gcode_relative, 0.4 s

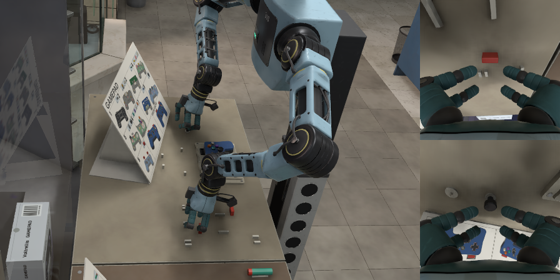R 294 -175 21, 34 6 -94, -18 98 0, 31, tips 19 -24 109, 19 23 109, -19 23 109, -19 -23 109. L 307 302 27, 21 -3 -98, 13 99 0, 36, tips 19 26 110, 19 -26 110, -19 -26 110, -19 26 110. Base. Camera 520 1326 1069, -18 -79 -58, -98 13 12

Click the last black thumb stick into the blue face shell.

T1 G91 G1 X0.1 Y0.1 Z-6.7
T2 G91 G1 X0.0 Y0.0 Z0.0 A0.0 B0.0 C0.0 S35.4
